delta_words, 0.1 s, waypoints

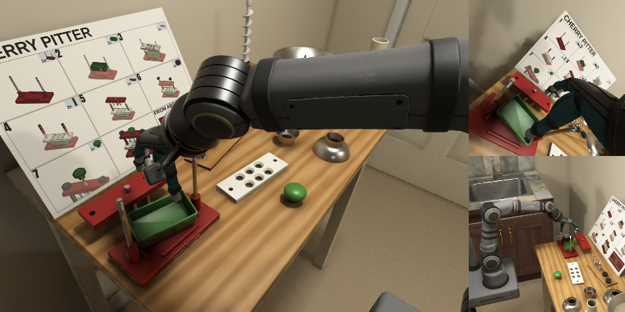R -96 325 347, -5 100 4, -69 -7 72, 74, tips 12 -4 105, 20 83 106, 5 83 106. Base. Camera 456, 3 62 78, 100 -5 0

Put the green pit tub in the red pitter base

R left 3 down 37 away 1 tipaway 1 cw 6 tipleft 1 open 1t500500500i500500500m500500500 B500500500
